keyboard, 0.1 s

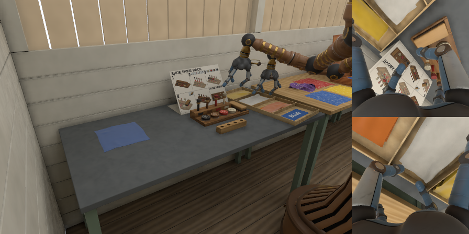R 697 583 1693, 0 100 0, -49 0 87, 49, tips 0 -34 179, 146 0 157, 0 34 179, -146 0 158. L 411 450 1518, -10 98 18, 65 20 -74, 48, tips 0 34 179, 146 0 157, 0 -33 179, -144 0 160. Base. Camera 640, -1 42 91, 100 1 0

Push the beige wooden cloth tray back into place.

R> f1 L> a1 s1
